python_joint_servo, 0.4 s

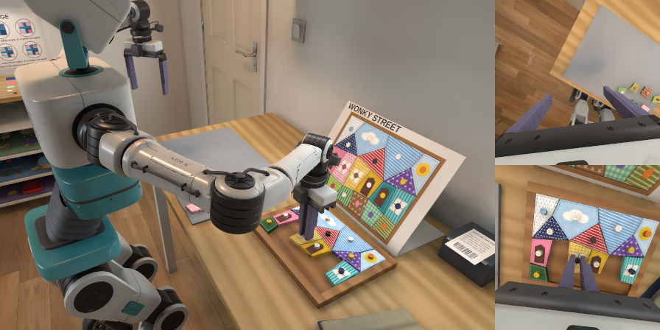R joints 76 72 -82 94 -95 85 26, 444 -438 816, 0 0 -100, -6 -100 0, 12. L joints 117 66 -84 121 -64 109 -89, 332 280 1045, 0 0 -100, 50 -87 0, 128. Torso joints 305. Base. Camera -94 -908 1451, 50 69 -52, 81 -59 0
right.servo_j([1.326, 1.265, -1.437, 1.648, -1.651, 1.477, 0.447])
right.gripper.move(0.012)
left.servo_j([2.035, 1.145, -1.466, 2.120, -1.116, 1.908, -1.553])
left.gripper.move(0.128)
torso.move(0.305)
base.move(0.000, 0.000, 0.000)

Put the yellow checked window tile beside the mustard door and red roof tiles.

right.gripper.move(0.030)
